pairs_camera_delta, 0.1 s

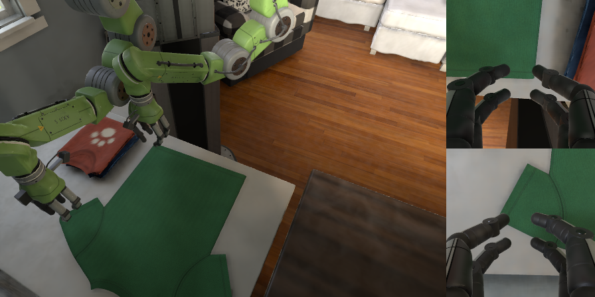R -411 153 729, 1 65 76, 92 30 -26, 26, tips 18 -21 146, 18 21 147, -18 21 147, -18 -21 147. L -218 -36 883, 0 64 77, -92 -30 26, 27, tips 18 22 147, 18 -21 147, -18 -21 147, -18 21 147. Base. Camera 1490, 0 -65 -76

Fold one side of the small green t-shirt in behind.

R: position x=+0 y=+1 z=+2 grip=+1 thumb thumb_x=+0 thumb_y=+0 thumb_z=+0 index index_x=+0 index_y=+0 index_z=+0 middle middle_x=+0 middle_y=+0 middle_z=+0 ring ring_x=+0 ring_y=+0 ring_z=+0 | L: position x=+0 y=+1 z=+1 grip=+1 thumb thumb_x=+0 thumb_y=+0 thumb_z=+0 index index_x=+0 index_y=+0 index_z=+1 middle middle_x=+0 middle_y=+0 middle_z=+1 ring ring_x=+0 ring_y=+0 ring_z=+1 | base forward=+0 left=+0 turn_left=+0.0
